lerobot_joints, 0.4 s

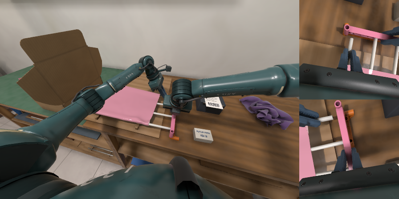R joints 105 15 -112 106 -107 70 96, 468 -12 52, 42 0 -91, 0 -100 0, 15. L joints 66 20 -52 69 -98 88 -51, 569 55 61, 0 -51 -86, -100 1 0, 9. Torso joints 256. Base. Head 15 42. Camera 110 22 431, 72 19 -67, 26 -97 0
{"right_j1.pos": 105.2, "right_j2.pos": 15.0, "right_j3.pos": -111.8, "right_j4.pos": 106.5, "right_j5.pos": -106.7, "right_j6.pos": 70.1, "right_j7.pos": 96.3, "right_grip.pos": 14, "left_j1.pos": 66.1, "left_j2.pos": 20.1, "left_j3.pos": -51.9, "left_j4.pos": 69.2, "left_j5.pos": -98.2, "left_j6.pos": 87.6, "left_j7.pos": -51.2, "left_grip.pos": 8, "t1.pos": 256.5, "forward.pos": 0.0, "left.pos": 0.0, "turn_left.pos": 0.0, "pan.pos": 15.0, "tilt.pos": 41.9}

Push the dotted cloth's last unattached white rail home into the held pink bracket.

{"right_j1.pos": 105.1, "right_j2.pos": 15.2, "right_j3.pos": -111.7, "right_j4.pos": 106.6, "right_j5.pos": -106.7, "right_j6.pos": 69.9, "right_j7.pos": 96.3, "right_grip.pos": 0, "left_j1.pos": 66.2, "left_j2.pos": 19.7, "left_j3.pos": -52.1, "left_j4.pos": 69.2, "left_j5.pos": -98.4, "left_j6.pos": 87.5, "left_j7.pos": -50.8, "left_grip.pos": 0, "t1.pos": 256.5, "forward.pos": 0.0, "left.pos": 0.0, "turn_left.pos": 0.0, "pan.pos": 15.0, "tilt.pos": 41.9}
